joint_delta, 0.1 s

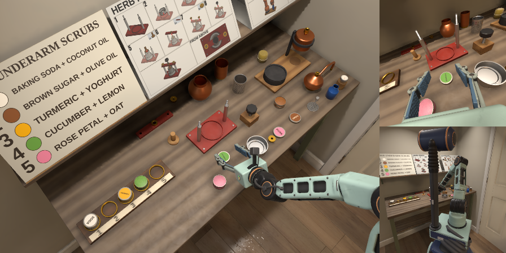R joints -6 32 43 126 -155 31 -39, 477 420 79, 60 57 -56, 69 -73 0, 77. Torso joints 255. Base. Camera -103 410 1174, 51 14 -85, 26 -97 0

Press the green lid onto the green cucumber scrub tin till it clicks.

R493518495493496509496500
